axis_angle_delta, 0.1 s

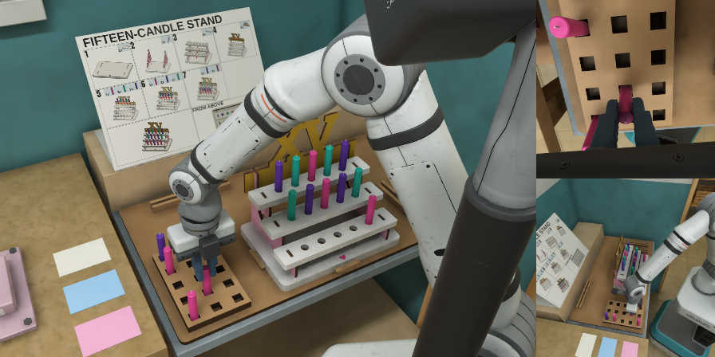R 328 394 882, 0 0 -100, 40 -91 0, 14. Base. Camera -337 339 1609, 79 -7 -61, -8 -100 1

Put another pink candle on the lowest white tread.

position: 0.0 -0.5 2.7; rotation: 0.98 -0.18 -0.05 0.2; gripper: 0.0
